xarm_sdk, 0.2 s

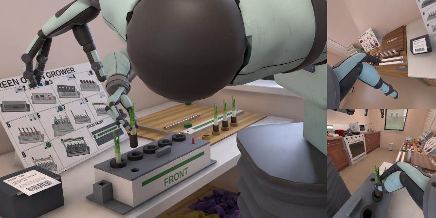R 392 -212 158, -52 42 -74, 63 78 0, 1, tips 13 30 104, 13 50 105, 6 38 53. L 458 115 334, 0 0 -100, -100 0 0, 81, tips 13 10 103, 18 -89 104, 3 -90 105. Base. Camera 327 679 421, -2 -97 -25, -100 3 -5
right.set_servo_cartesian([391.6, -212.4, 158.0, -179.9, -42.2, 141.1])
right.set_gripper_position(11)
right.move_thumb(12.9, 30.2, 104.1)
right.move_index(13.2, 49.7, 105.3)
right.move_middle(5.5, 38.0, 52.9)
left.set_servo_cartesian([457.5, 114.7, 334.5, 179.9, 0.0, -90.0])
left.set_gripper_position(850)
left.move_thumb(12.7, 10.3, 103.3)
left.move_index(17.8, -89.0, 104.3)
left.move_middle(3.5, -89.5, 105.2)
base.move(0.0, 0.0, 0.0)

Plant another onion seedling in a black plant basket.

right.set_servo_cartesian([390.4, -208.1, 149.9, -180.3, -45.0, 139.4])
right.set_gripper_position(0)
right.move_thumb(13.8, 39.8, 100.8)
right.move_index(14.8, 39.7, 102.0)
right.move_middle(5.5, 38.0, 52.7)
left.set_servo_cartesian([457.6, 114.5, 334.4, 179.9, 0.0, -90.0])
